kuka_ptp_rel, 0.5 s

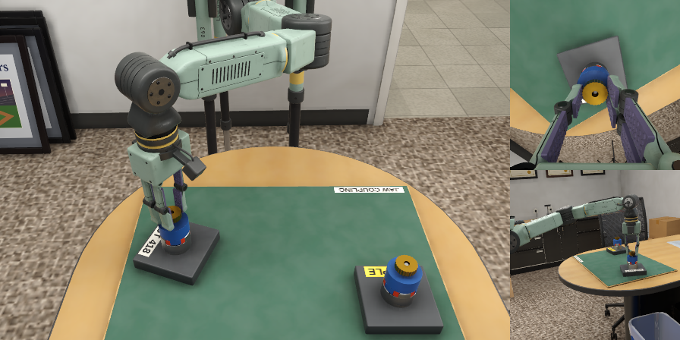R joints -31 101 84 73 -98 -98 78, 830 -66 124, 0 0 -100, 86 -52 0, 33. Torso joints 560. Base. Camera 1368 136 674, -76 -8 -64, -9 100 -1

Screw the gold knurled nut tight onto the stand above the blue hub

PTP_REL {A1 0.28, A2 -1.80, A3 -2.16, A4 0.03, A5 2.30, A6 -1.47, A7 59.45}
GRIP(22.4)
SET_torso({t1 1.4})
